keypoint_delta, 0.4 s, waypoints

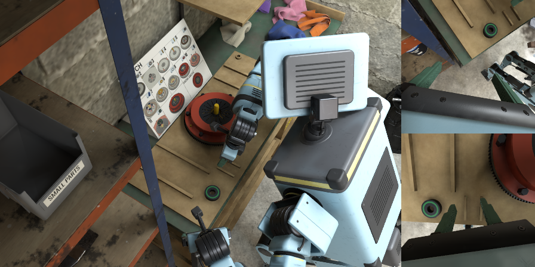R 82 1148 692, -25 96 8, 31 0 95, 52. L 11 1083 381, -9 88 47, 98 0 19, 110. Base. Camera 1237, 0 82 57, 100 0 0

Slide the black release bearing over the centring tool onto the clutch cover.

R497511465499495469462496496 L500500500
